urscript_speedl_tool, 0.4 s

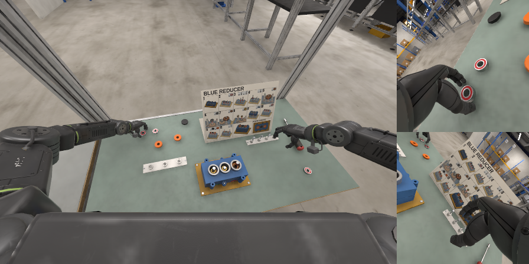R 369 508 294, -1 100 0, -51 0 86, 49, tips 12 8 104, 20 70 106, 5 70 105, -8 33 55, -18 33 50. L -341 675 452, 0 100 0, -31 0 -95, 48, tips 13 -9 105, 20 -69 105, 5 -69 105, -8 -34 55, -18 -33 50. Base. Head 0 56. Camera 1549, 0 83 56, 100 0 0

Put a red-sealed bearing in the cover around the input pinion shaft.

speedl(in_tool([0.000, 0.000, 0.000, 0.00, 0.00, 0.00]), a=5) # right
rq_move(102) # right
set_thumb([0.000, 0.000, 0.000]) # right
set_index([0.000, 0.000, 0.000]) # right
set_middle([0.000, 0.000, 0.000]) # right
set_ring([0.000, 0.000, 0.000]) # right
set_little([0.000, 0.000, 0.000]) # right
speedl(in_tool([0.000, -0.001, 0.001, 0.00, 0.00, 0.00]), a=5) # left
rq_move(102) # left
set_thumb([0.000, 0.000, 0.000]) # left
set_index([0.000, 0.000, 0.000]) # left
set_middle([0.000, 0.000, 0.000]) # left
set_ring([0.000, 0.000, 0.000]) # left
set_little([0.000, 0.000, 0.000]) # left
set_base([0.000, 0.000, 0.000])
set_head([0.00, 0.00])
